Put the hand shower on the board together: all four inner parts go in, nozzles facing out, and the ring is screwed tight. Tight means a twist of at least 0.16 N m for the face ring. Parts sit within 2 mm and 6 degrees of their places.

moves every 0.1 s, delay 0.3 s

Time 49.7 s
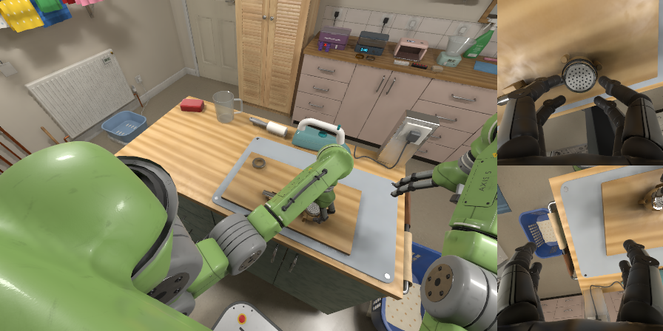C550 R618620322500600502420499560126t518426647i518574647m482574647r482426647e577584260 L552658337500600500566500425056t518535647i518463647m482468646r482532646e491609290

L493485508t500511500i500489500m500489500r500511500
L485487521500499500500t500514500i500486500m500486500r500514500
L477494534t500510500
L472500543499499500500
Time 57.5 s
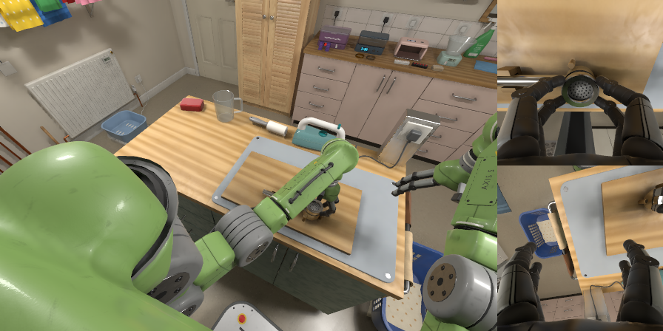C550 R618619322500600502420499560126t518426647i518574647m482574647r482426647e577583260 L555657341500600500588500453044t519530646i518470646m482470646r482531646e495605293

hold
hold
L499500500
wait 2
L498500500500502500500
L498500500500513500500
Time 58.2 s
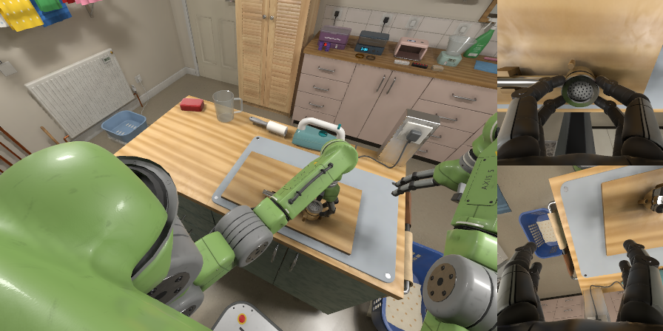C550 R618619322500600502420499560126t518426647i518574647m482574647r482426647e577583260 L555657341500600500588500453044t519530646i518470646m482470646r482531646e495605293

L499500500500527500500
L499500499500541500500
L499500499500550500500
L499500500500554500500
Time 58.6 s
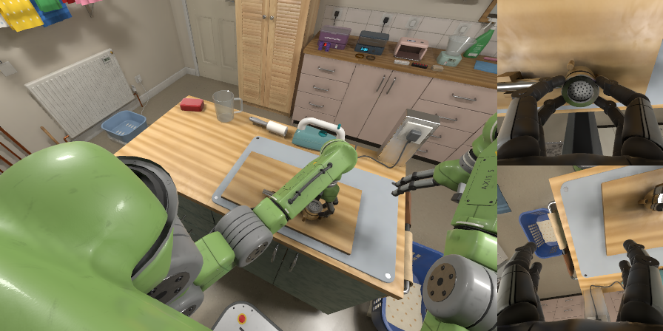C550 R618619322500600502420499560126t518426647i518574647m482574647r482426647e577583260 L555657341500600499582500442044t519530646i518470646m482470646r482531646e494606294

L499500500500556500500
L499500499500556500500
L499500499500555500500
L499500500500555500500
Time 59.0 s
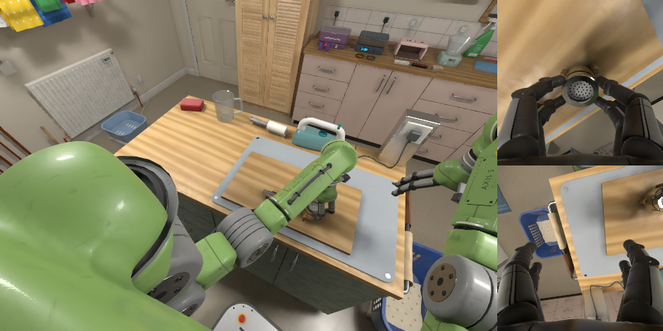C550 R618619322500600502420499560126t518426647i518574647m482574647r482426647e577583260 L555657341500600500523500403044t519530646i518470646m482470646r482531646e495608294

L499500499500555500500
L499500499500555500500
L499500499500555500500
L499499500500556500500
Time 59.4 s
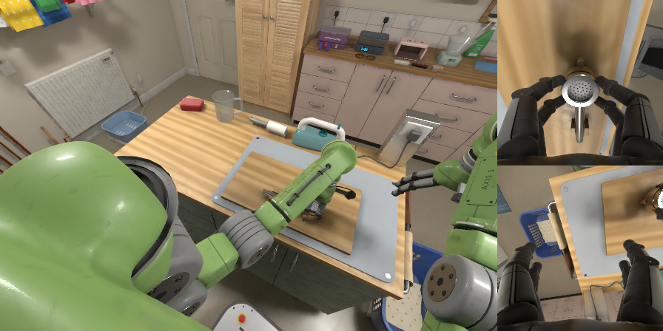C550 R618619322500600502420499560126t518426647i518574647m482574647r482426647e577583260 L555657341500600500445500417044t519530646i518470646m482470646r482531646e495611294

L499500500500556500500
L499500500500555500500
L500499499500555500500
L500500499500555500500
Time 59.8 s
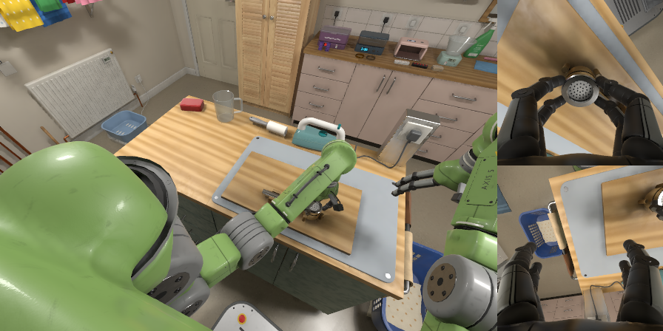C550 R618619322500600502420499560126t518426647i518574647m482574647r482426647e577583260 L555657341500600500401500483044t519530646i518470646m482470646r482531646e496615294

L499500499500555500500
L499500499500555500500
L499500500500556500500
L499500500500555500500
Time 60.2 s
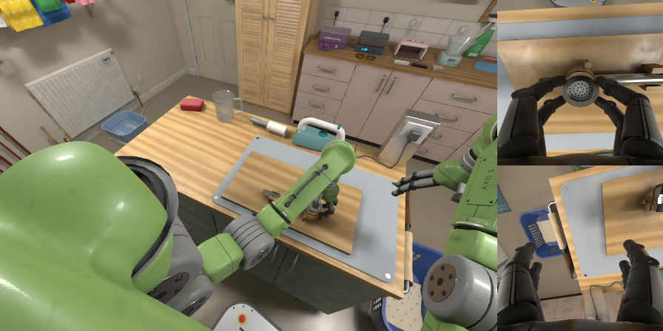C550 R618619322500600502420499560126t518426647i518574647m482574647r482426647e577583260 L555658341500600500419500559044t519530646i518470646m482470646r482531646e497618295

L499500499501555500500
L499500499501555500500
L500499499500555500500
L499499499500555500500
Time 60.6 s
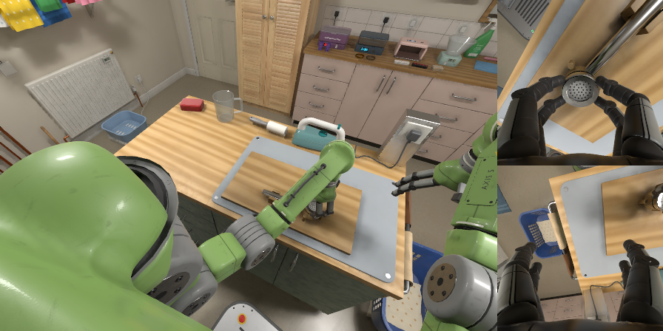C550 R618619322500600502420499560126t518426647i518574647m482574647r482426647e577583260 L555658341500600500487500599044t519530646i518470646m482470646r482531646e497621296

L499500499500555500500
L499500500500555500500
L499499499500554500500
L499500499500547500500
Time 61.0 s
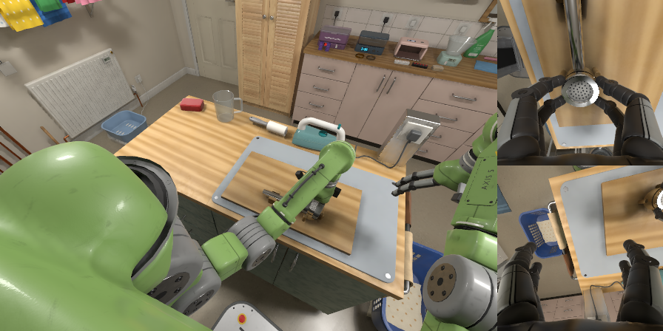C550 R618619322500600502420499560126t518426647i518574647m482574647r482426647e577583260 L555658341500600500555500583044t519530646i518470646m482470646r482531646e498623296

L499500499500536500500
L499500499500520500500
hold
L499500499500501500500
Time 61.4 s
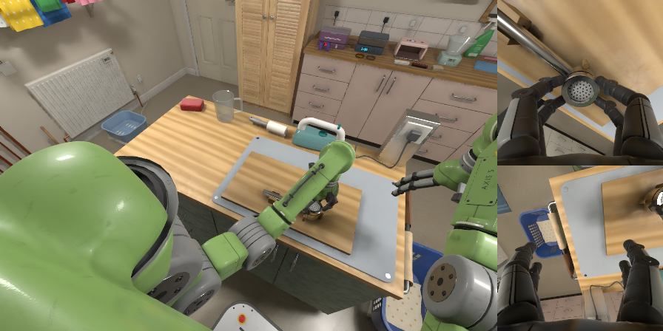C550 R618619322500600502420499560126t518426647i518574647m482574647r482426647e577583260 L555658341500600500597500522044t519530646i518470646m482470646r482531646e498623296

hold
Lt500495499i501508499m501507499r501492499
Lt500498500i500503500m500503500r500497500
Lt500501500i500499500m500499500r500501500
L499500499500499500500t500501500i500499500m500499500r500501500
L499500499500496500500t500502500i500498500m500498500r500502500e500497500
L499500499500486500500t500502500i500498500m500498500r500502500
L499499500500473499500t500503500i500497500m500497500r500503500
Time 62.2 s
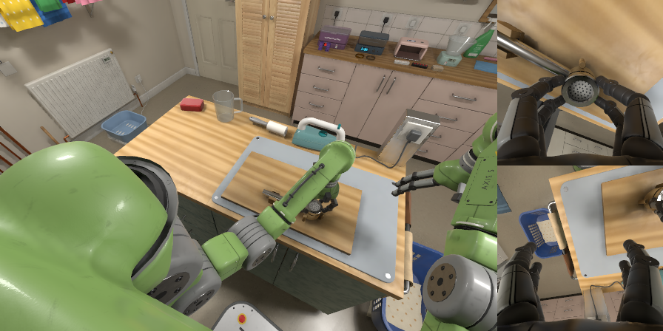C550 R618619322500600502420499560126t518426647i518574647m482574647r482426647e577583260 L555658341500600500600500505046t519531646i518469646m482469646r482532646e498623296

L499499499501459499500
L499498499501450500500i500498500m500498500
L500499499500447500500t500501500i500498500m500498500
L500499499500447500500t500501500r500501500
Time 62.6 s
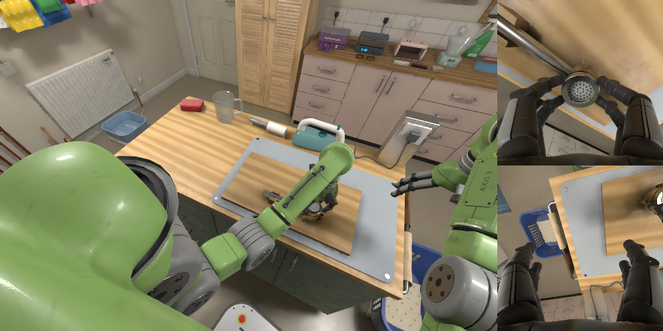C550 R618620322500600502420499560126t518426647i518574647m482574647r482426647e577583260 L555659341500600500597500525051t519534646i518467646m482467646r482534646e497623296

L499499500500446500500
L499499499500446500500i500499501
L500499499500446500500t500501501m500499501
L500499499500447500500
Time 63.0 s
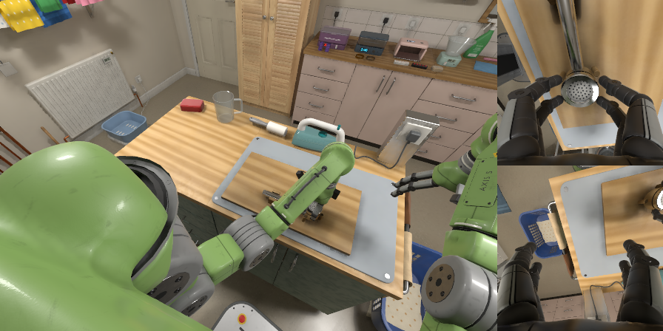C550 R618620322500600502420499560126t518426647i518574647m482574647r482426647e577583260 L555659341500600501553499585054t519535646i518465646m482465646r482535646e496619295

L499499499500447500500
L499499499500446500500
L499500499500446500500
L499499499500446499500
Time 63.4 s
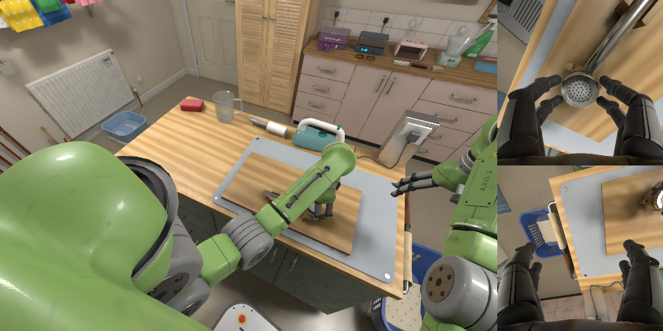C550 R618620322500600502420499560126t518426647i518574647m482574647r482426647e577583260 L555659341499600500477499597057t519536647i518464647m482463647r482536646e496615294

L499499499500446500500
L499499500500446500500
L499499500500447500500
L499500499500447500500
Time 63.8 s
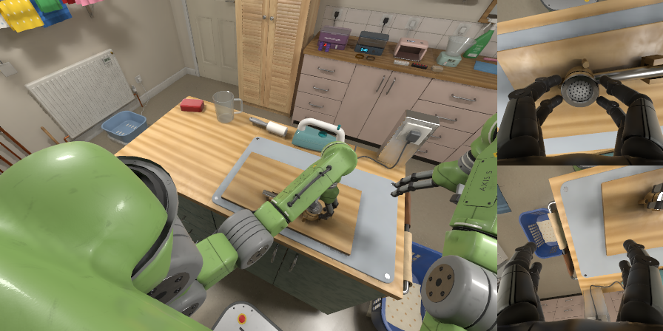C550 R618620322500600502420499560126t518426647i518574647m482574647r482426647e577583260 L555659341500600500415500552057t519537647i518464647m482463647r482536646e495610294

L500500499500446500500
L499499499501447500500
L499499499501455500500e500495500
L499499499500464500500
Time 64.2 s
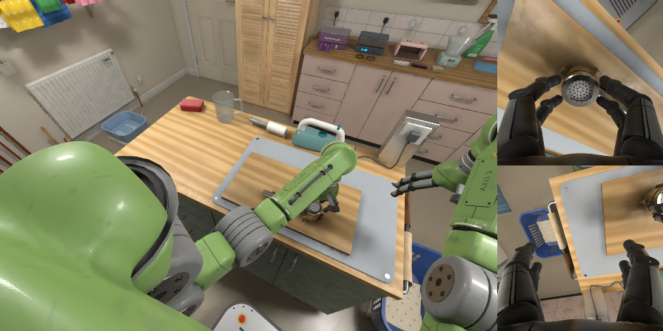C550 R618620322500600502420499560126t518426647i518574647m482574647r482426647e577583260 L555659341499600499403499477057t519537647i518464647m482463647r482536646e495605293

L500499499500480499500
L499499499500493500500
L499499499500499500500
hold
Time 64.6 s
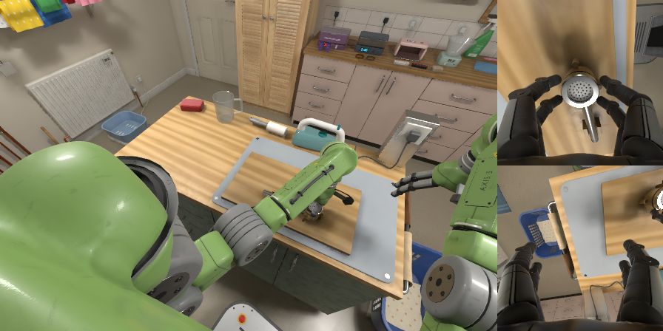C550 R618620322500600502420499560126t518426647i518574647m482574647r482426647e577583260 L555659341499600500438499421057t519537647i518464647m482463647r482536646e494602293

hold
hold
Lt500495500i500505500m500505500r500495501
L499500499500501500500
